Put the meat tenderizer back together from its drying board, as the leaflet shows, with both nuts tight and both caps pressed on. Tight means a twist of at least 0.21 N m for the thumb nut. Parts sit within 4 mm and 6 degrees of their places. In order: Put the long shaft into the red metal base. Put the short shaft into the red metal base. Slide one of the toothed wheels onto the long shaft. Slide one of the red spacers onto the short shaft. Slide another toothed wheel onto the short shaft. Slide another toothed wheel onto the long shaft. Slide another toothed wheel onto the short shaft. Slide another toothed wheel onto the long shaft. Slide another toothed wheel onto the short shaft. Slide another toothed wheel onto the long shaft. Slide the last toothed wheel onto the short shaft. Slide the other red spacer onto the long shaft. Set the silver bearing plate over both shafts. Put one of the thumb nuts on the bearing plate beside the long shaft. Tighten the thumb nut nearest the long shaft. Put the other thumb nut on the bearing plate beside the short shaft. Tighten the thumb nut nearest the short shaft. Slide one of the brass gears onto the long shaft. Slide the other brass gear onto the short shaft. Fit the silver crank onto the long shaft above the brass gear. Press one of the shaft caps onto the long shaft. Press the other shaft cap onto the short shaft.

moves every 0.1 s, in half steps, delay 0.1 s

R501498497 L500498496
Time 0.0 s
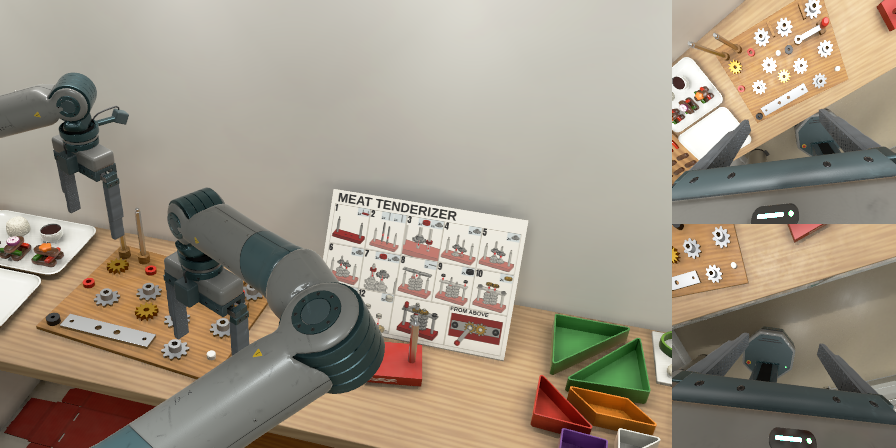C534 R457726485500600500577500436128e504651415 L389720569500600500577500437128e309677557

B502498501
B509493503
L501498497 B518485507
R505502497 B527477511
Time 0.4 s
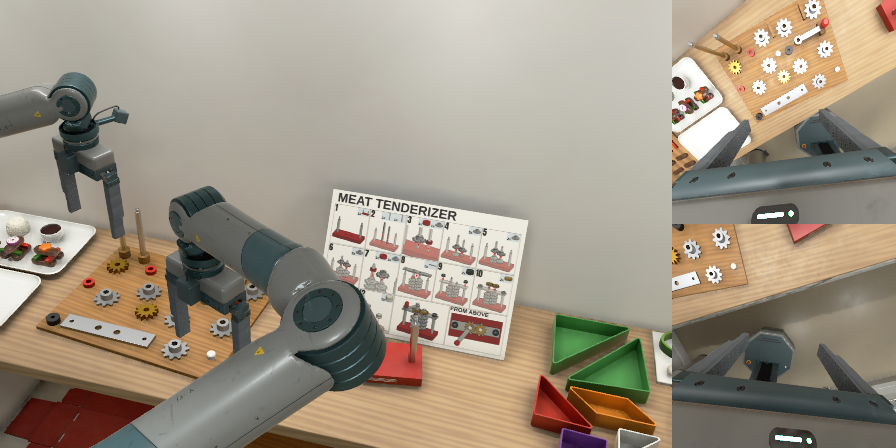C534 R458725486500600500577500437128e506651416 L390720570501600500578499437128e310677557

B534471514
B541466516
B547461518
B551458521
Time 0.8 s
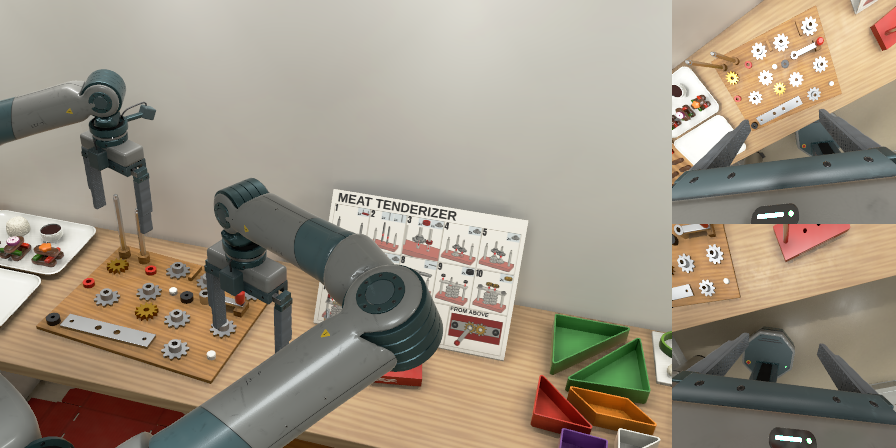C534 R475726494500600499580500440128e522652424 L403721575500600500580500440128e322677558

B553457522
B554456521
B553457520
B550459520
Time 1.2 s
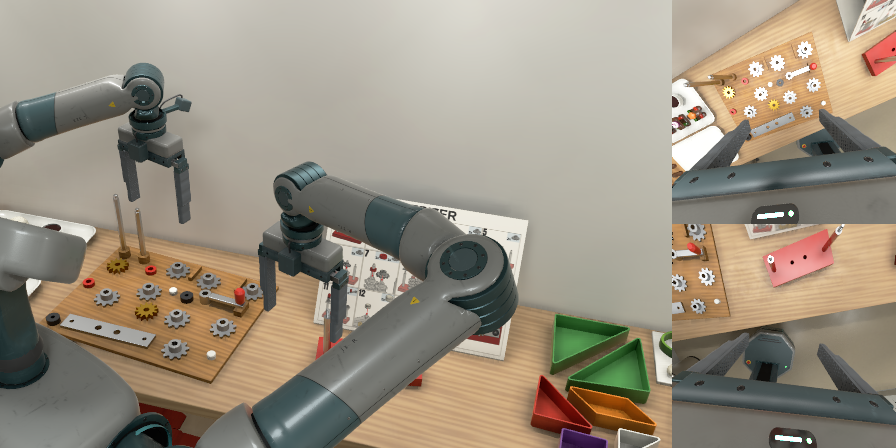C534 R496726507500600499583500445128e548652440 L420721583500600500584500445128e339677562

B545463518
B539467516
B532473513
B524479510
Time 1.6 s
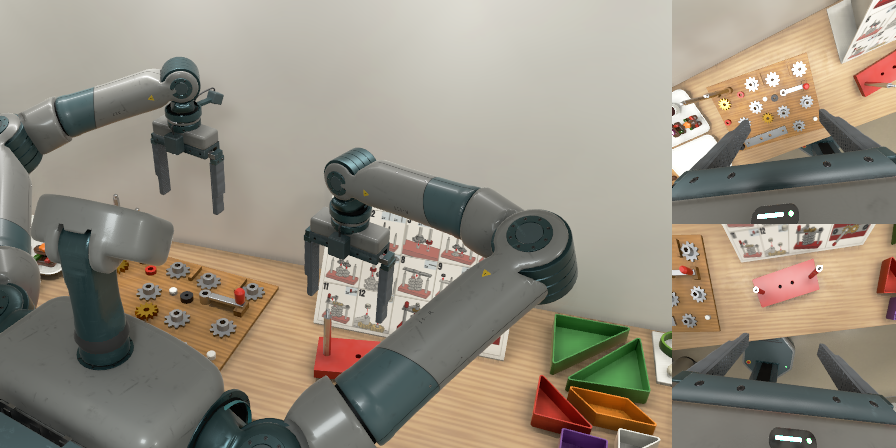C534 R514726518500600499586500449128e570651455 L434721591500600500586500450128e355677565

B516487506
hold
hold
hold
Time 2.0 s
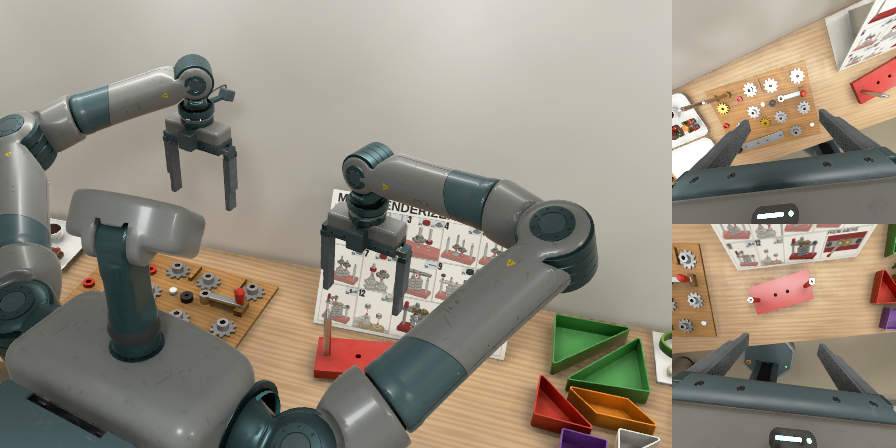C534 R520726522500600499587500450128e578651461 L439721593500600500587500451128e361677567

hold
hold
hold
hold
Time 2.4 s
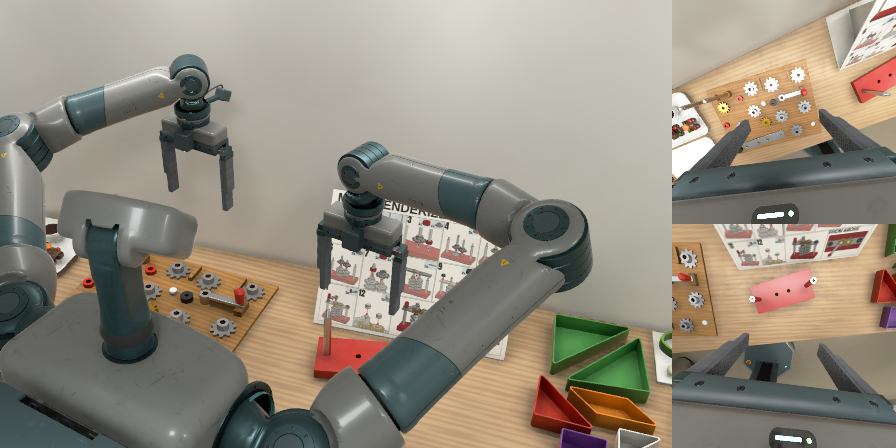C534 R519726522500600499587500450128e578651461 L437721593500600500587500451128e361677567

hold
hold
L499496496
hold
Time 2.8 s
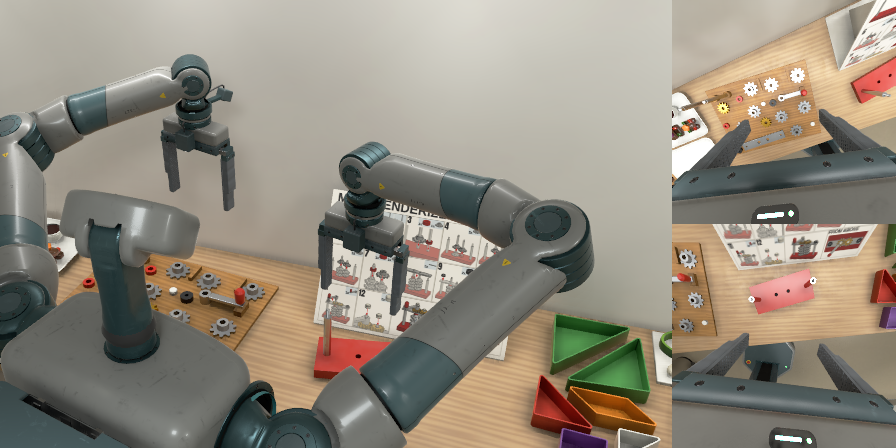C534 R519726522500600499587500450128e578651461 L438720593500600500587500451128e361677567

hold
R506500498502498499500
R512502499506496498500
R524504498514492498500
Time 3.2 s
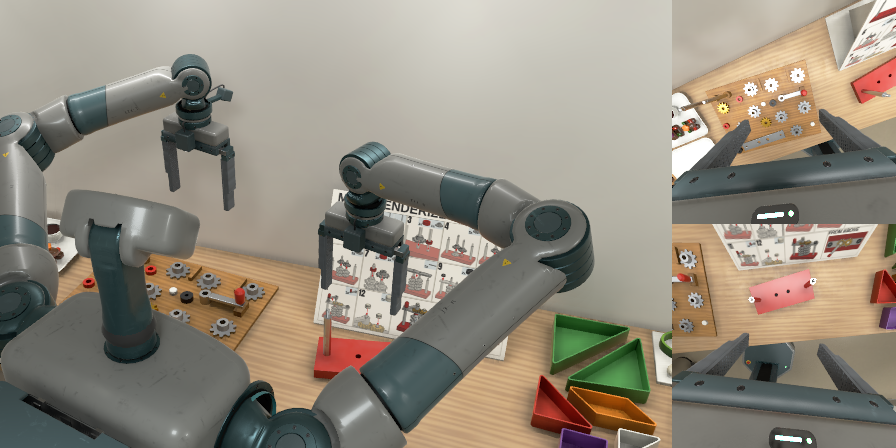C534 R519726522500600500587500451128e578651461 L438721594500600500587500451128e361677567

R536508496520488497500
R551512497528484495500
R562514498531480494500
R568516500536478495500
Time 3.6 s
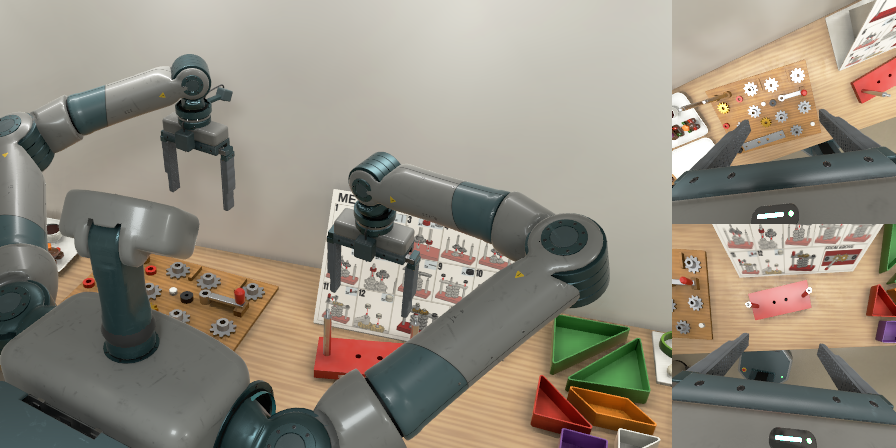C534 R525728522502599511590503457128e582653456 L438720593500600500587500451128e361677567

R568516500538478494500
R568516500538478494500e554546407
R566516499537478492500
R566514501537476492500
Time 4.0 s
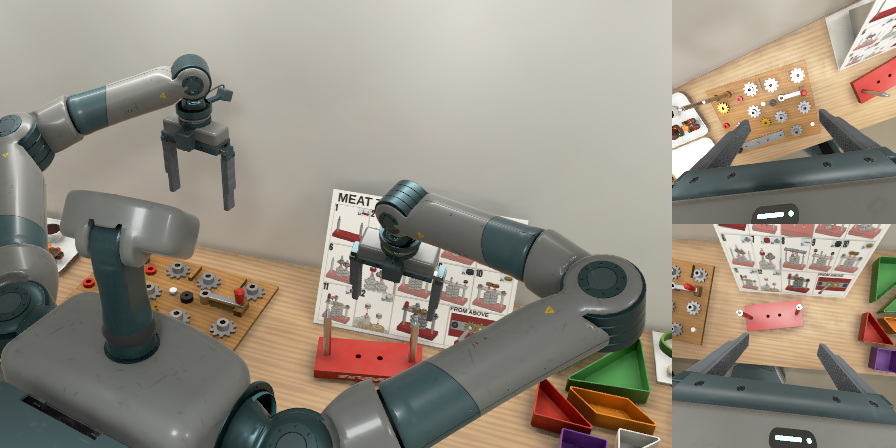C534 R536731523502595530595508469128e591660442 L438720593500600500587500451128e361677567

R565514501537476492500
R565514501538476494500
R565514501538478494500
R564512499538478494500
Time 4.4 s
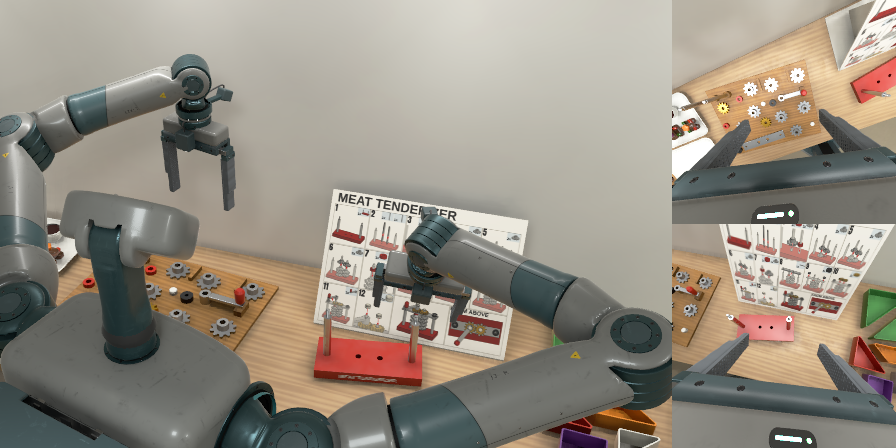C534 R546733523500587549598509484128e598669426 L438720593500600500587500451128e361677567

R564510498538478494500
R565510495537478492500
R565510495537478492500
R565510495537478492500
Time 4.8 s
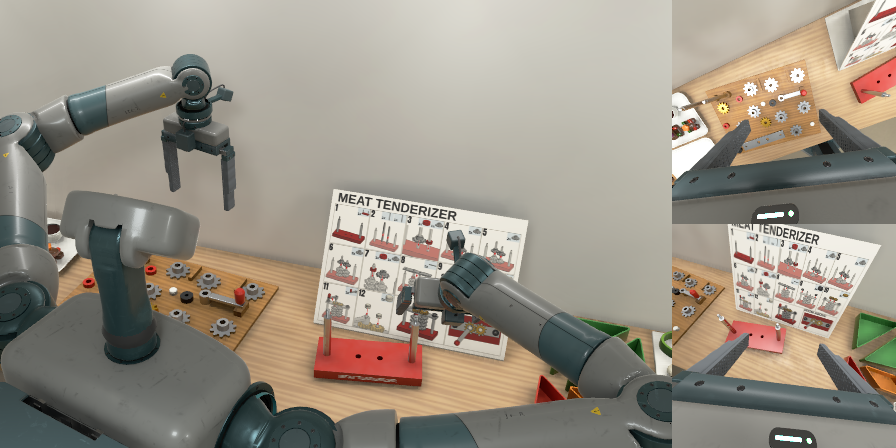C534 R556735524496576565600508497128e602680409 L438720593500600500587500451128e361677567

R561508496538478494500
R555508496536480495500
R547504496531482494500
R536504496524486496500
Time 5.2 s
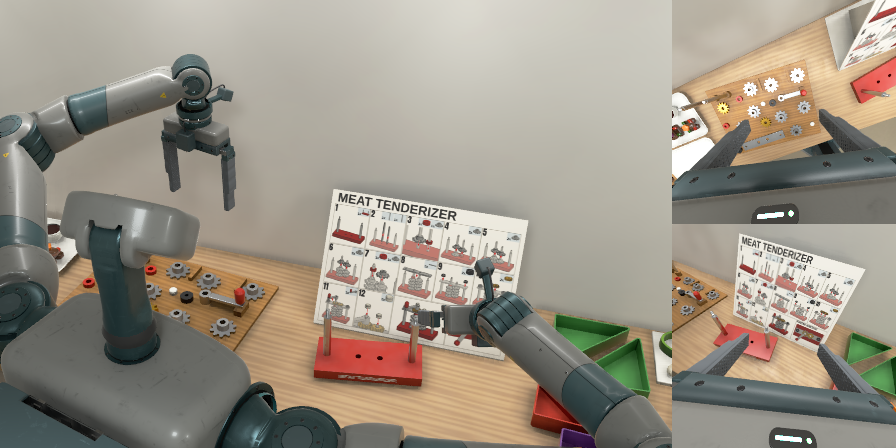C534 R566737523490562578599504511128e602689393 L438720593500600500587500451128e361677567

R524502496517490495500
R514500496
hold
hold
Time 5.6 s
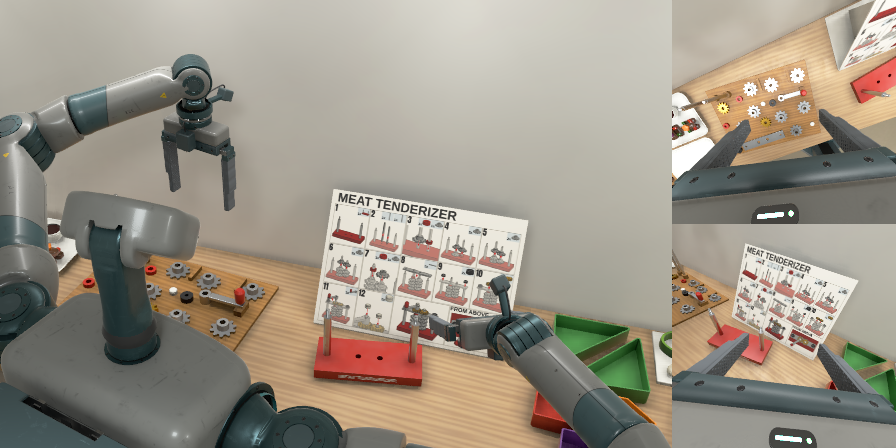C534 R570737523486555582599500516128e601692386 L438720593500600500587500451128e361677567

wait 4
R495496497
hold
hold
hold
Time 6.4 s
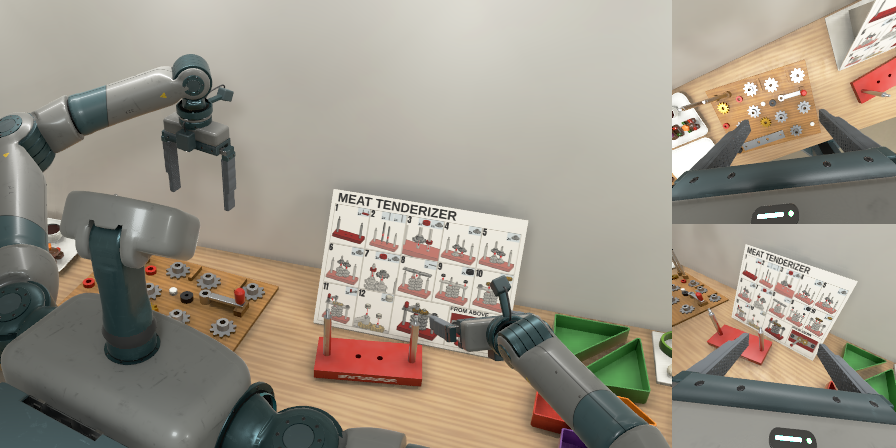C534 R570737523486555583599500516128e601692385 L438720593500600500587500451128e361677567

hold
L491500505
L480504511500498500500e488492495
L464510522500494500500e477488490
Re502492506 L449514534500492500500
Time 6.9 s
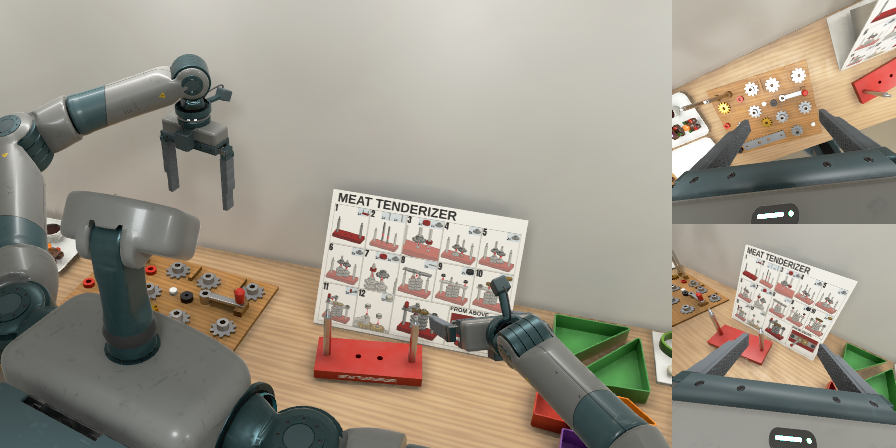C534 R570737523486555583599500516128e601692385 L437721594500600500587500451128e360677567

R498498499 L432520549500490500500
L419522561500488500500
L412530565500486500500
L408532566502484499500
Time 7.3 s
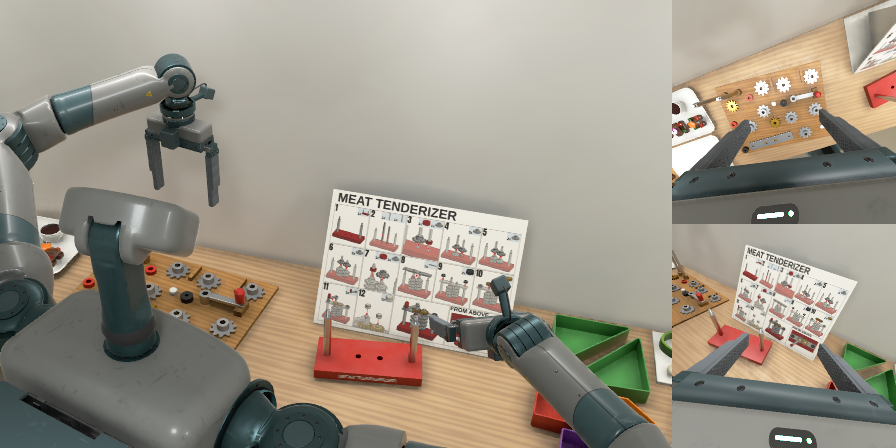C534 R570737523486555583599500516128e601691385 L427724602500600499590500456128e354676565

L408536566502484499500
L405538565502486499500
L404536565502486499500
L401532564501486502500
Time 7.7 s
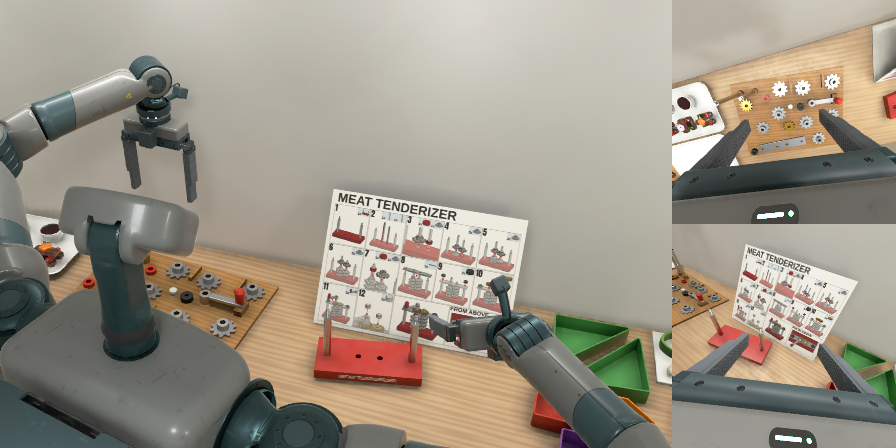C534 R569737523486555583599500516128e601691385 L412730613501600500593499464128e347680563

L401532564501484502500
L403532563501484502500
L405532565502484499500
L409532564502486499500
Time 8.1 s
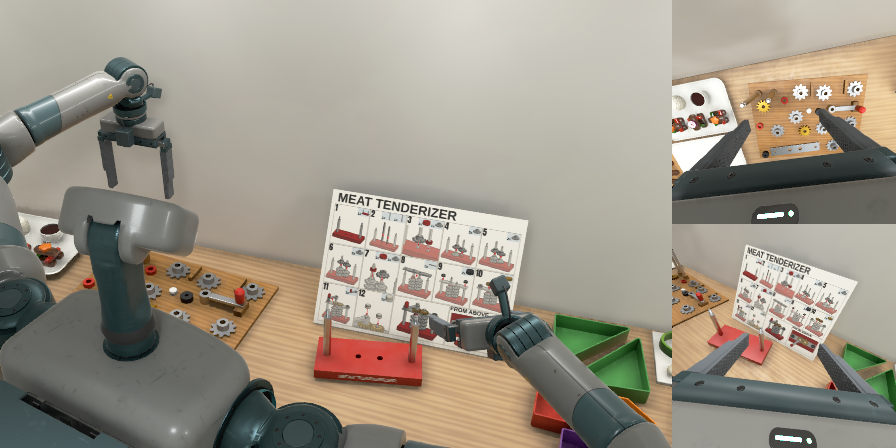C534 R569737523486555583599500516128e601691385 L397735623500600499596500472128e343683561

L418528557502488499500
L427522551502488501500
L444516538
L459510525502494501500
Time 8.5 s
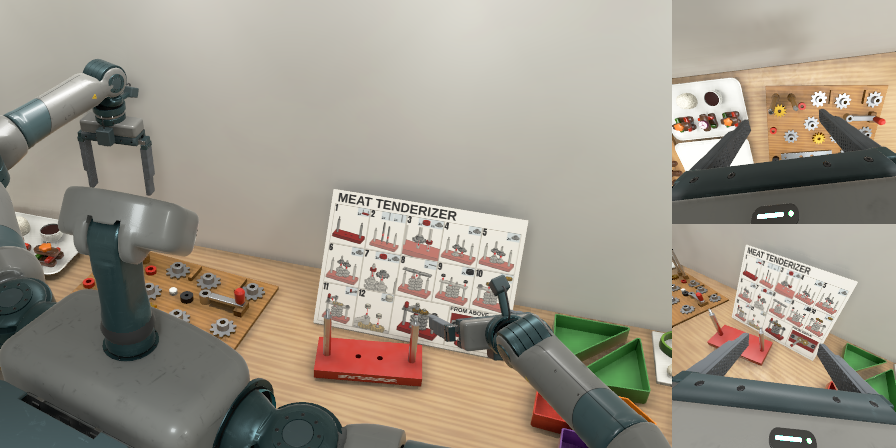C534 R569737523486555583599500516128e601691385 L385740632501600499598499478128e341685560

L475504513
L487500506
hold
hold
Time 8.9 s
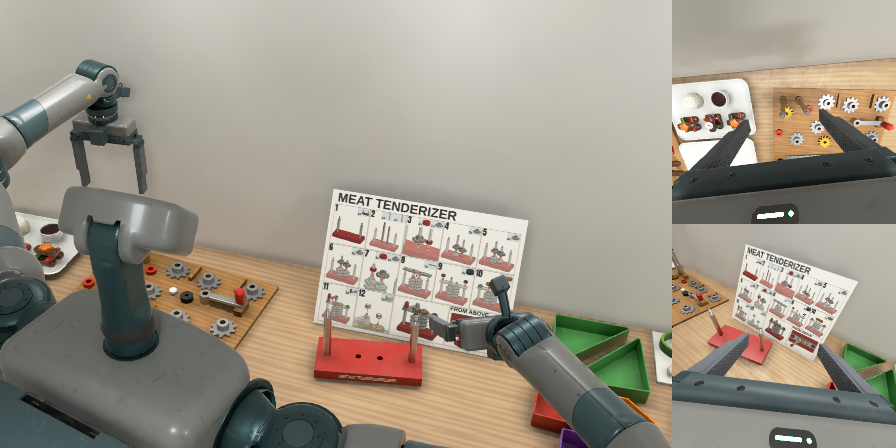C534 R569737523486555583599500516128e601691385 L380741635501600500598499480128e341686560

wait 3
L501496496
L501494496
hold
L499496496
hold
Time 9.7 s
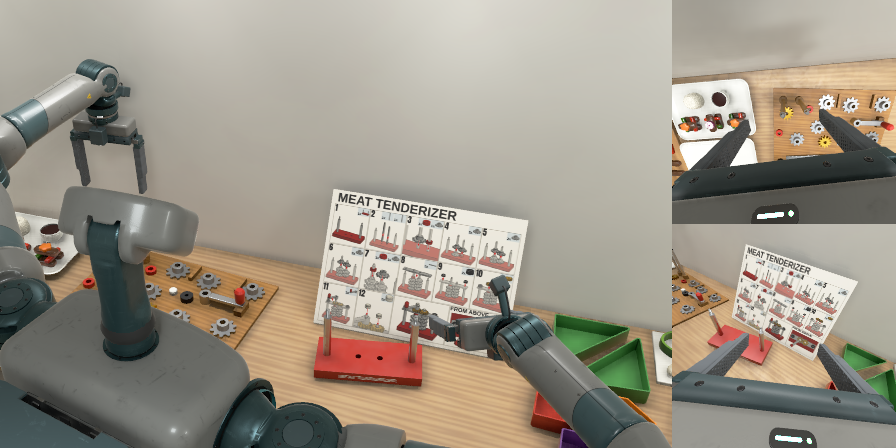C534 R569737523486555583599500516128e601691385 L381741635500600500598500480128e341686560

hold
L499500498500500500460
L499502498500502500460
L499506498500504500460
L497508497500508500460
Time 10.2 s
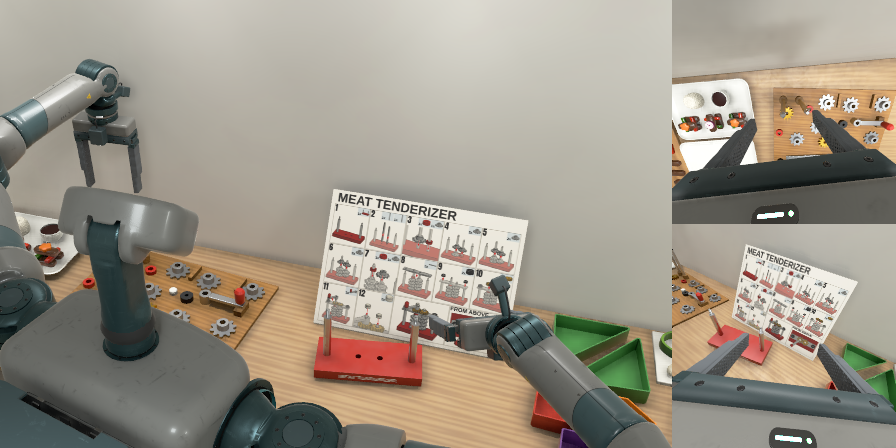C534 R569737523486555583599500516128e601691385 L380741635500600500598500480089e341686560

L497512497500510500460
L497518497500512500486
L497526497500512500500
L497536497500510500500
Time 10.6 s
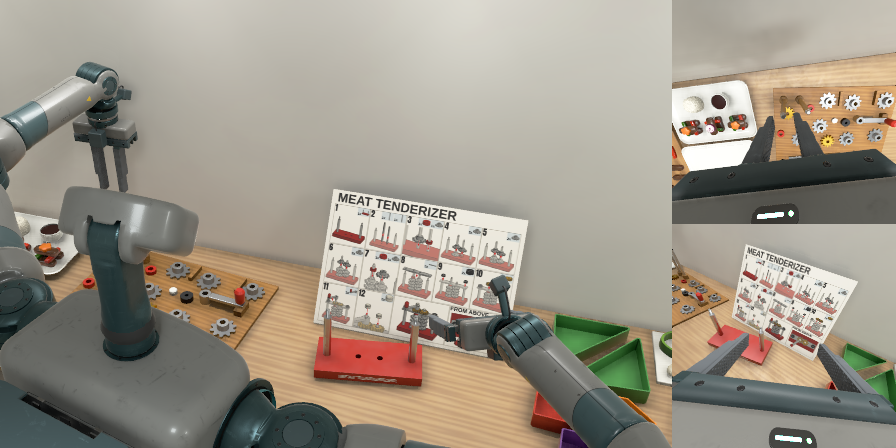C534 R569737523486555583599500516128e601691385 L380743635500600500597500475036e341687560

L496546499
L498552499
L498556501
L500556500
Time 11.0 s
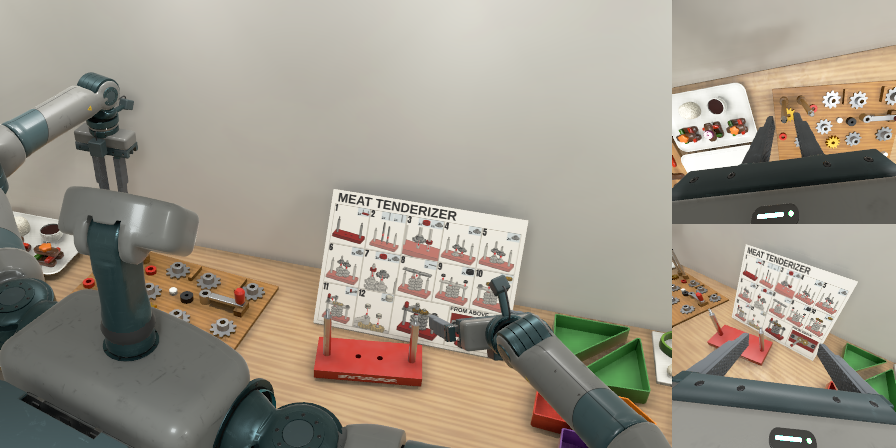C534 R569737523486555583599500516128e601691385 L380750635500600500596500471036e340690560

L499552498
L499546498
L501534498
L501522498
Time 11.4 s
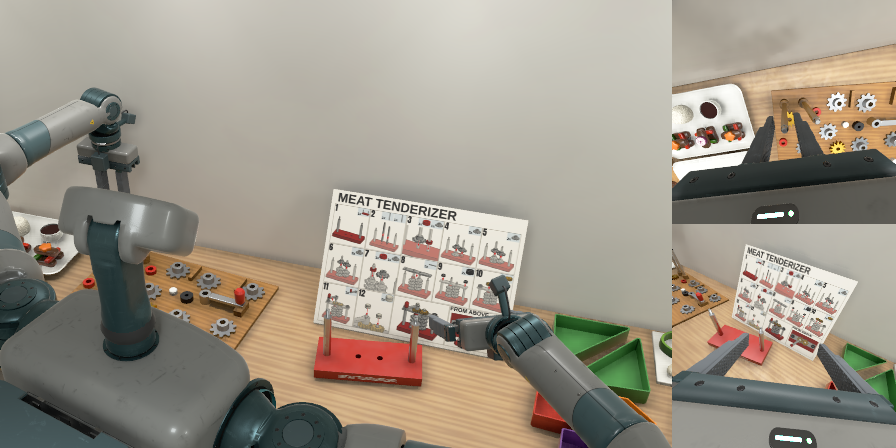C534 R569737523486555583599500516128e601691385 L380758635500600500596500471036e340693560

L501510498
hold
hold
hold
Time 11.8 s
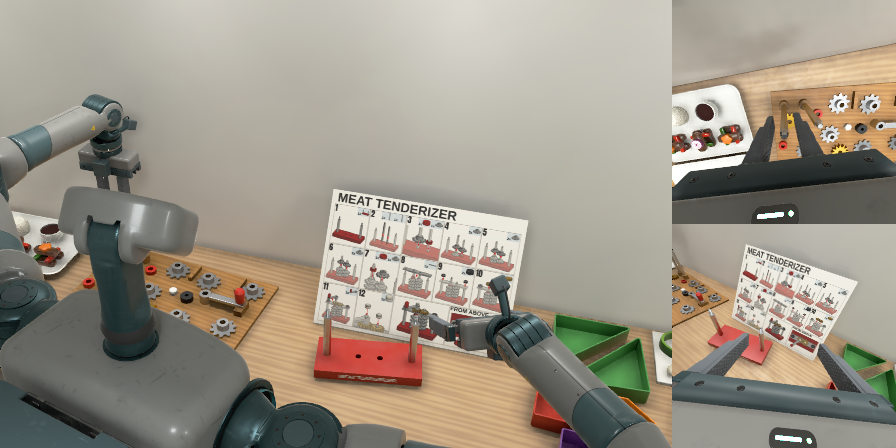C534 R569737523486555583599500516128e601691385 L380761635500600500596500471036e340694560

L499498496500500500464
hold
hold
L499498498
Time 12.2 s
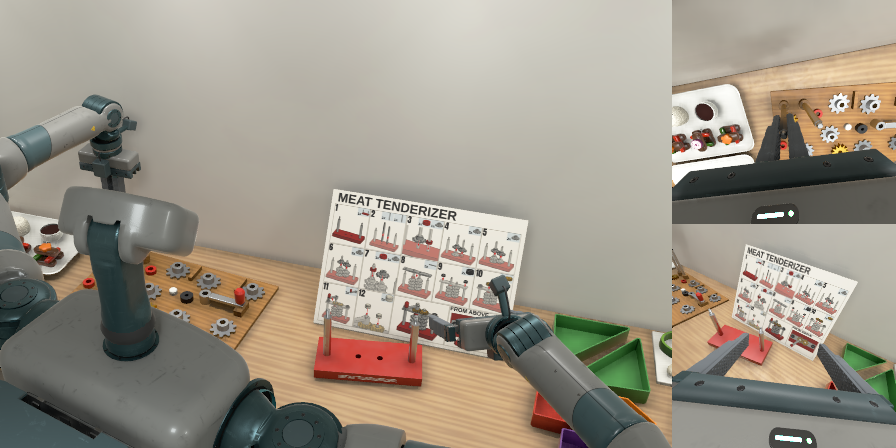C534 R569737523486555583599500516128e601691385 L380761635500600500596500471012e340694560

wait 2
L499494498
L499490498
L498478499
L498464499
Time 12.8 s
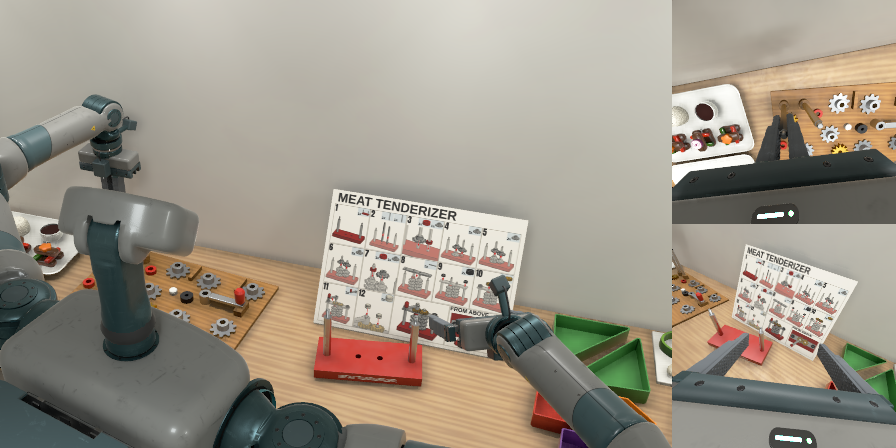C534 R569737523486555583599500516128e601691385 L380761635500600500596500471012e340694560

L498446499
L498430499
L497412497
L497396497
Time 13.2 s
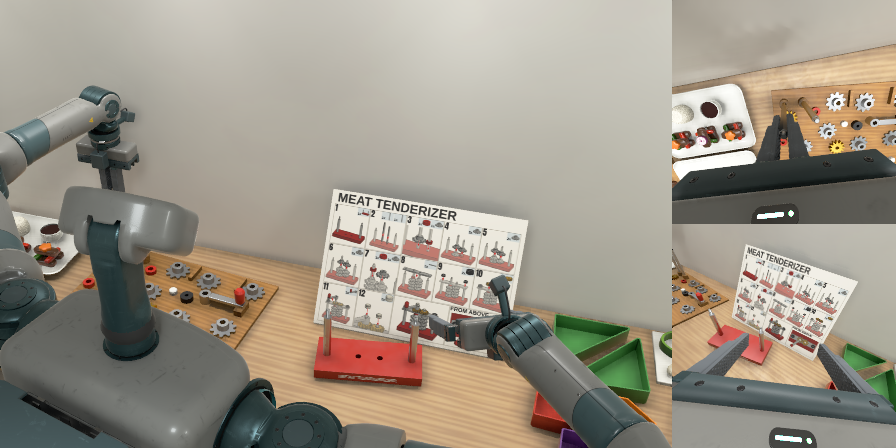C534 R569737523486555583599500516128e601691385 L380755635501600500596499471012e340692560

L499382496
L501372496
L505370495e527442507
L510374491
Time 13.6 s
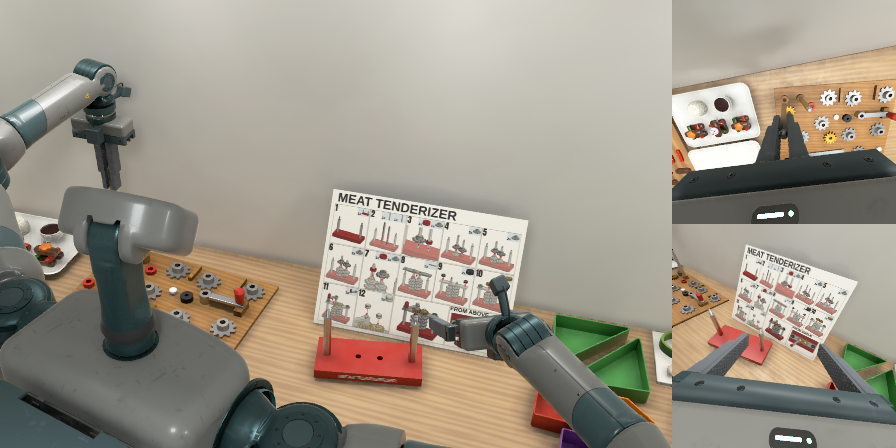C534 R569737523486555583599500516128e601691385 L379738635500600500596500471011e341686560

L526392481
L544416472
L569446457501498502500
L589472445500496500500
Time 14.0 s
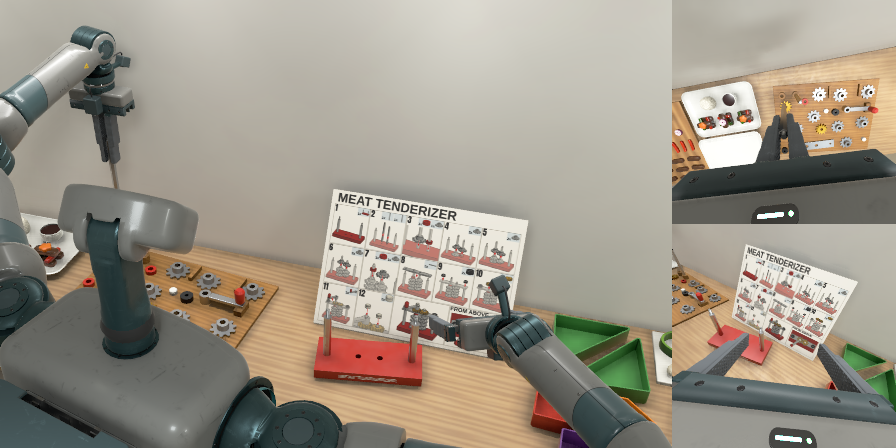C534 R569737523486555583599500516128e601691385 L382721633500600500596500471011e344678561

L601488438
L607494434499496498500e523494508
L610496431499496498500e527480507
L611496429499496498500
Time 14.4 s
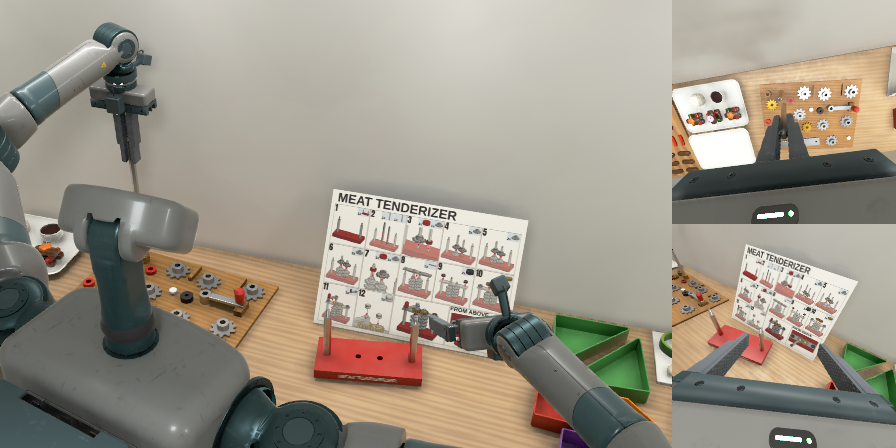C534 R569737523486555583599500516128e601691385 L397718625500600501596500473011e347677562

L613496428500494500500
L613496428
L613498428498494499500e552486517
L613498426498496499500
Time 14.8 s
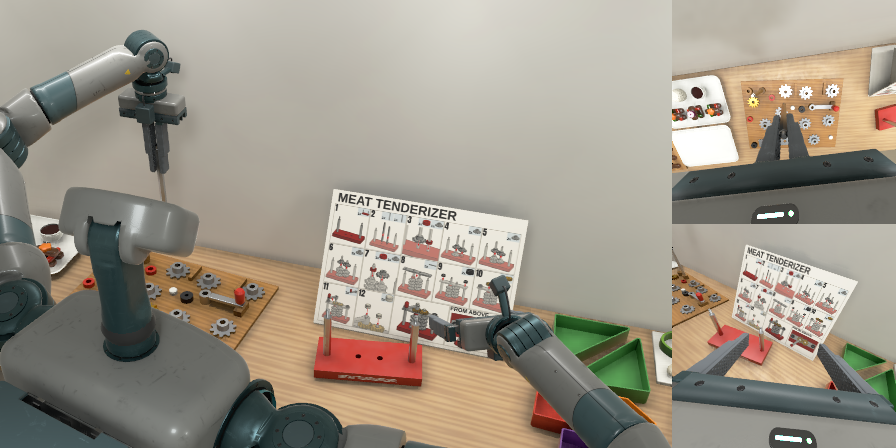C534 R569737523486555583599500516128e601692385 L415717614499600501597501475011e351674563

L612498424498496499500
L612496422500496500500
L611498421500496500500
L609498421499494498500e573484516
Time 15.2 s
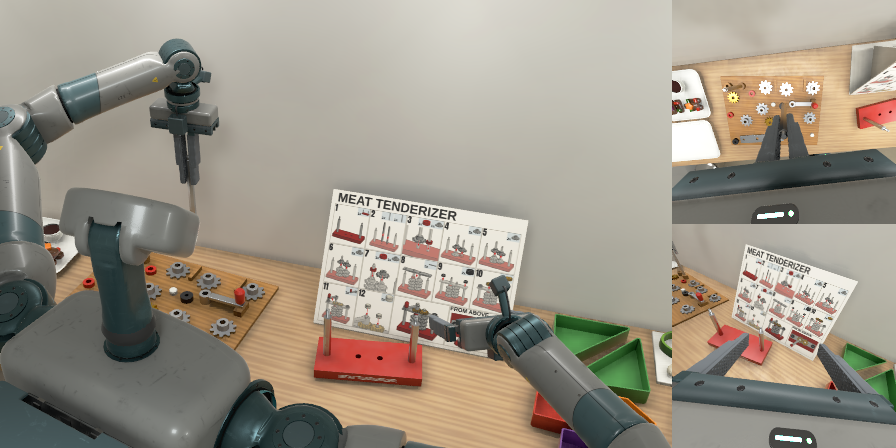C534 R570737523486555583599500516128e601692385 L432717603500600500597501478011e360672566

L610500423
L610500425499494498500
L610500425
L610498425500496500500
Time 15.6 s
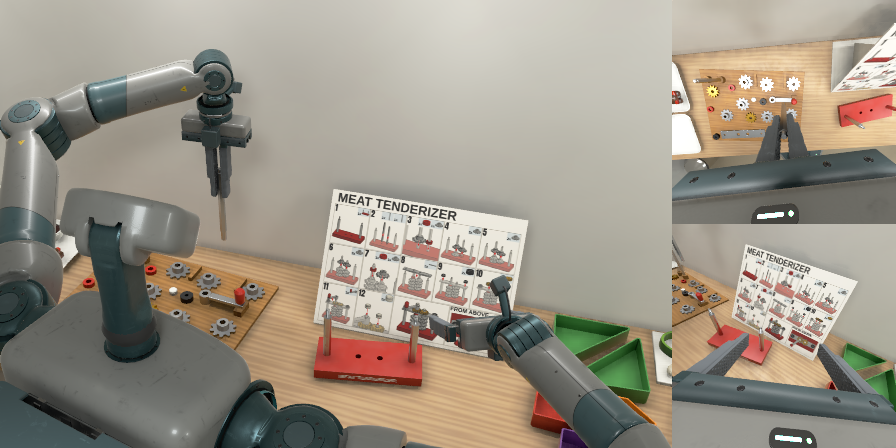C534 R570737523486555583599500516128e601692385 L450718591500600500598500480011e371669568

L610498425500496500500e597482507
L611496427499496498500
L611498427499496498500
L611498427499494498500
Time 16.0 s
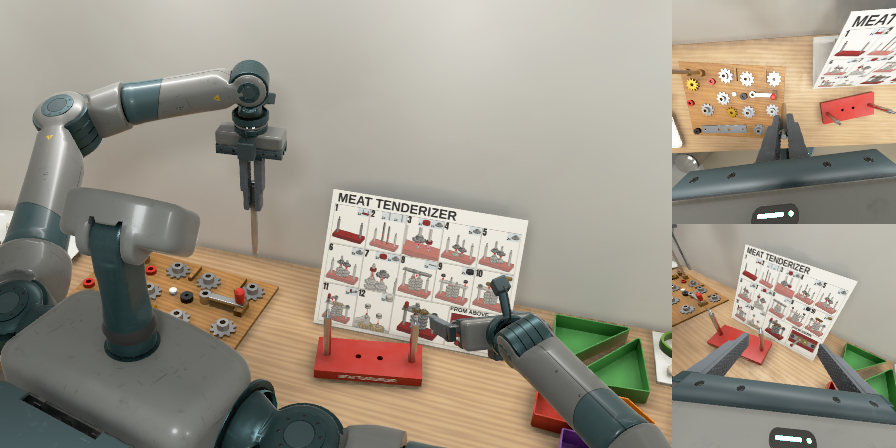C534 R570737523486555583599500516128e601691385 L468718580499600500599501483011e386667570

L609498427
L609498427500494500500e610486485
L607498428
L609498427500496500500
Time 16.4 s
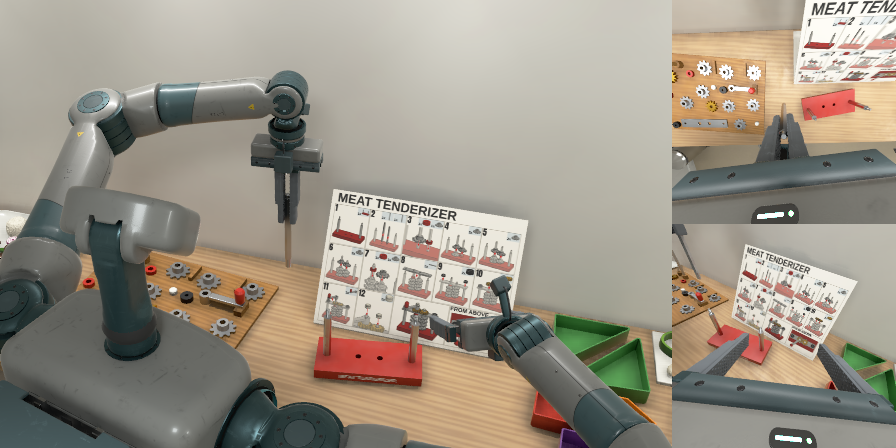C534 R570737523486555583599500516128e601691385 L486718569500600500599500486011e402665569

L611498429499496498500
L611502429499496498500
L606506432501496498500
L599512436501496498500e604498462
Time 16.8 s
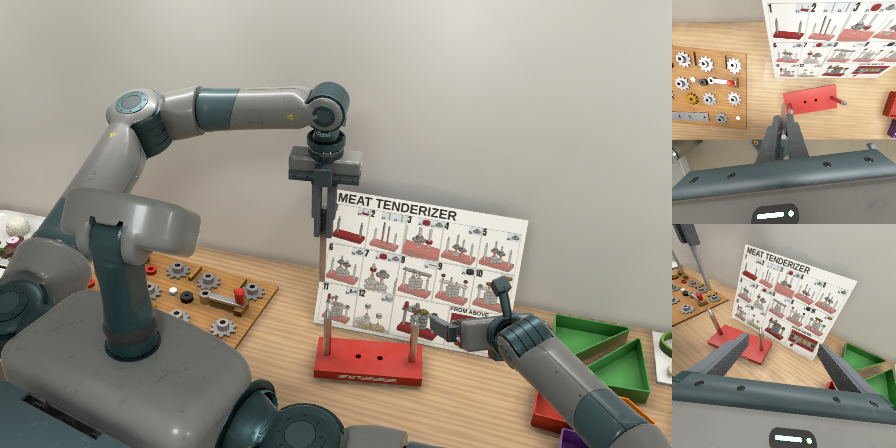C534 R570737523486555583599500516128e601692385 L503718558499600500599501488011e420663565

L582524449501496498500
L564540460
L540564473
L521584484
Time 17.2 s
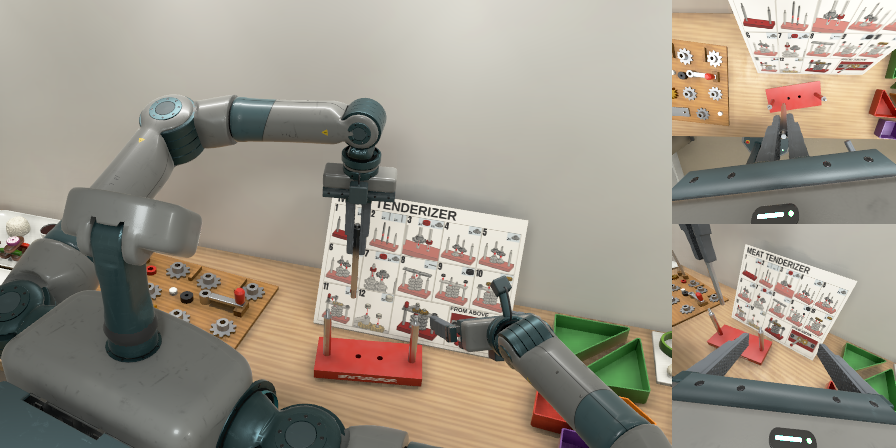C534 R570737523486555583599500516128e601692385 L518722549500600500600500490011e434663560

L504598493
L497602497
L498594499
L498584499
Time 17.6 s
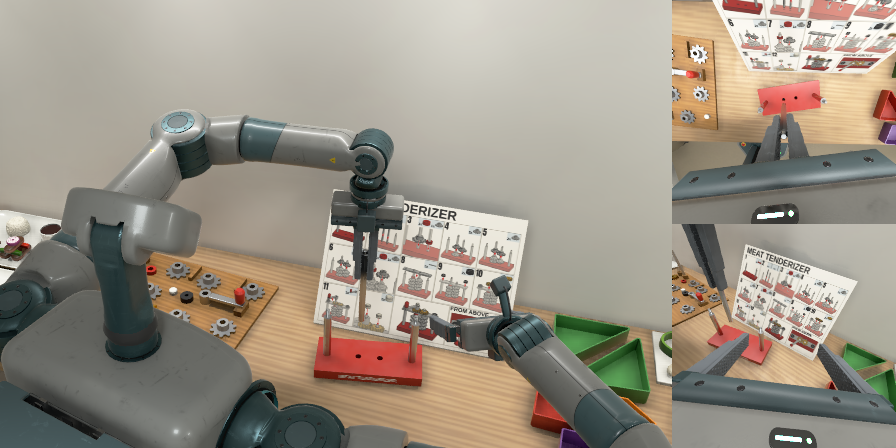C534 R570737523486555583599500516128e601692385 L521736548500600500600500490011e437671561

L499564498
L497546497
L495524497
hold
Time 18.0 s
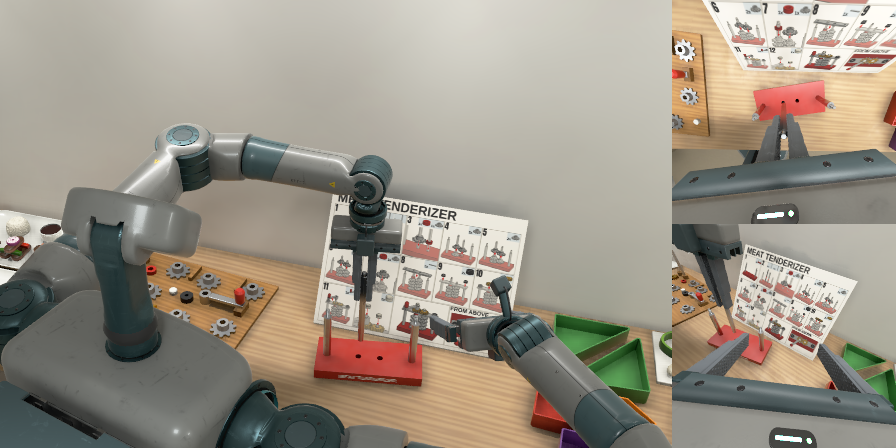C534 R570737523486555583599500516128e601692385 L521748547500600500600500490011e437678562

L496502499
hold
hold
hold
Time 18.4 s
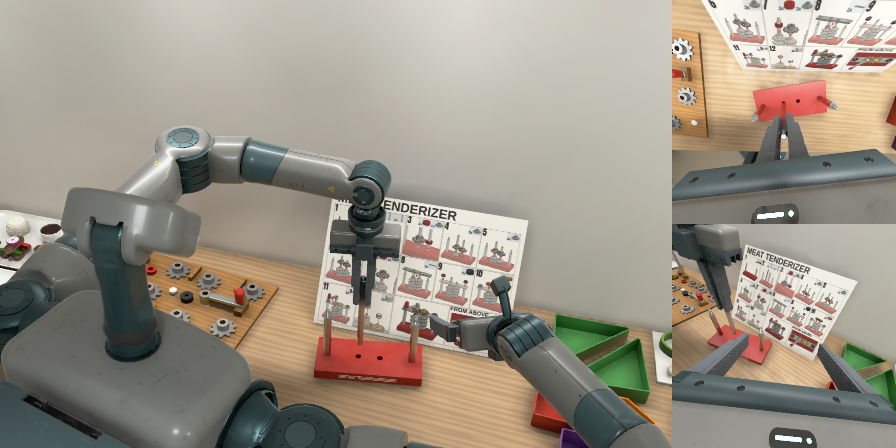C534 R570737523486555583599500516128e601692385 L521750547500600500600500490011e437679562

hold
hold
L496496499
L494496500
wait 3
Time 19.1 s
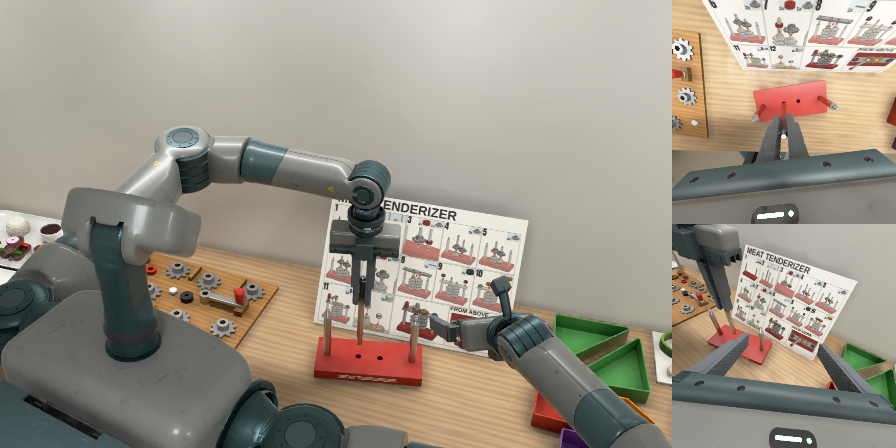C534 R570737523486555583599500516128e601692385 L521750547500600500600500490011e437679562

hold
L496502499
L495508497
L495516497
L497522497
L497526497
